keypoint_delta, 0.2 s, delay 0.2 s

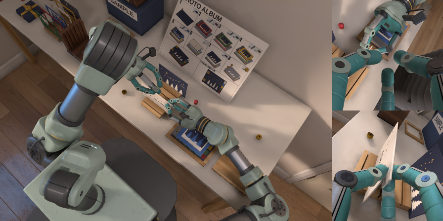R 36 897 443, -74 26 63, 65 0 76, 0, tips 0 -8 146, 5 4 145, -5 4 146. L -17 767 442, 66 67 -34, 26 -63 -73, 19, tips 0 18 147, 15 -9 147, -15 -9 147. Base. Camera 1802, 2 91 42, 100 -2 0

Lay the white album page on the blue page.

R516486486472501468526501531t500530478i467480466m533480465 L500500500501497497499503503t500500500i500500500m500500500 B500500500
